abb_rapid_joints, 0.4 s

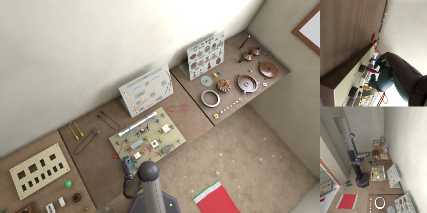R joints 4 69 24 122 19 -85 -91, 528 41 49, 59 -67 -44, 76 65 2, 9, tips 15 30 106, 18 63 108, 6 44 65, -10 43 57, -22 42 52. Torso joints 733. Base. Camera 355 14 1323, 35 -20 -91, -31 -95 9
MoveAbsJ [4.1,68.9,23.5,121.6,19.4,-84.7,-91.2], vmax, fine, tool0;
g_MoveTo 8.7;
Set_thumb [15.3,29.7,106.4];
Set_index [17.8,62.6,107.8];
Set_middle [6.4,44.1,65.0];
Set_ring [-10.4,42.5,56.9];
Set_little [-22.3,41.9,52.0];
Set_torso [732.6];
Set_base [0.0,0.0,0.0];

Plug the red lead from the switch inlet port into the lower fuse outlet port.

MoveAbsJ [3.4,63.6,27.4,126.0,24.3,-85.4,-93.1], vmax, fine, tool0;
g_MoveTo 8.5;
Set_thumb [17.0,29.1,107.0];
Set_index [17.7,63.8,107.9];
Set_middle [6.4,43.7,72.9];
Set_ring [-10.4,40.6,64.8];
Set_little [-21.4,39.7,58.0];
Set_base [0.2,-0.1,0.0];
